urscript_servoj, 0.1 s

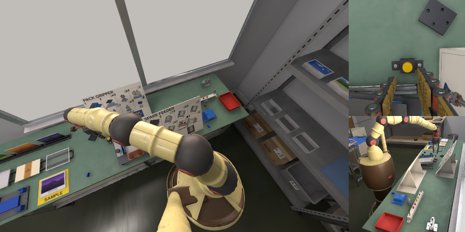R joints -60 37 47 35 0 61 134, 402 650 118, -1 -1 -100, 96 28 -1, 35. Torso joints 254. Base. Camera 41 192 945, 47 -7 -88, -13 -99 1
servoj([-1.0508, 0.6526, 0.8126, 0.6098, -0.0002, 1.0709, 2.3393])
rq_move(187)
set_torso([0.254])
set_base([0.000, 0.000, 0.0000])

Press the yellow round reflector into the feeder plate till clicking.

servoj([-1.0527, 0.6842, 0.8254, 0.6075, -0.0012, 1.0197, 2.3416])
